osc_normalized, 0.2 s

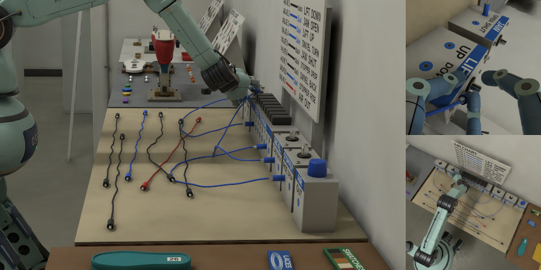R 669 264 903, 42 84 -36, 30 25 92, 24, tips 0 -20 147, 17 10 147, -17 10 146. Base. Camera 401 -1763 1344, 7 96 -28, 100 -6 2

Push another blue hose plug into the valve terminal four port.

[0.000, 0.000, 0.000, 0.000, 0.000, 0.000, 0.66, 0.000, 0.000, 0.000, 0.000, 0.000, 0.000, 0.000, 0.000, 0.000, 0.000, 0.000, 0.000]
